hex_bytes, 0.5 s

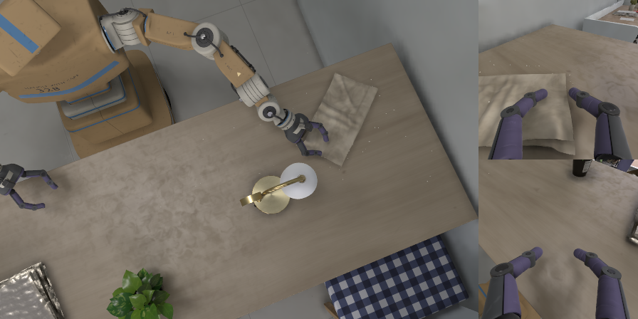R -592 1101 74, 62 70 -36, -51 0 -86, 50, tips 0 -33 146, 0 33 146. L 266 1129 237, 78 50 -39, -45 1 -89, 33, tips 0 25 146, 0 -25 147. Camera 1937, 0 99 17, 100 0 0

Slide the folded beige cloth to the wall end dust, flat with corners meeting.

8008008008008008009A38008008008008008007067FA9248767DD7A8BBC800800800800800800
